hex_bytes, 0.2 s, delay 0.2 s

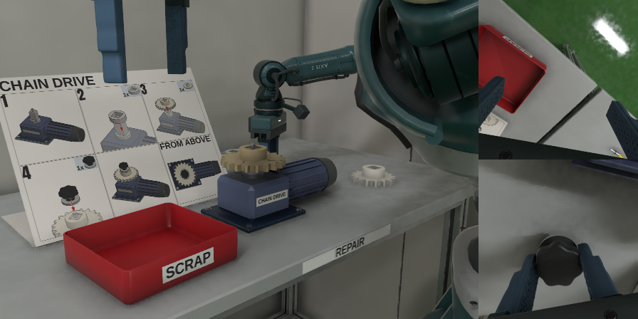R 67 290 1091, 0 100 0, -40 1 -91, 42. L -94 30 515, 0 100 0, -36 0 -93, 110. Base. Camera 1183, 0 25 97, 100 1 0

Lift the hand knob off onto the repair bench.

8077FF856800800800B47800800800800800800000800800800
